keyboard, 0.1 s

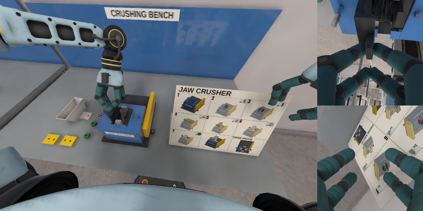R 355 231 173, 1 100 0, -42 0 91, 36, tips 19 -26 131, 19 26 131, -19 26 131, -19 -26 131. L -180 316 239, -18 83 -53, 98 12 -14, 1, tips 19 8 130, 19 -9 131, -19 -4 130, -19 4 130. Camera 545, 0 80 61, 100 0 0

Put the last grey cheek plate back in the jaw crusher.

L> f6 x1
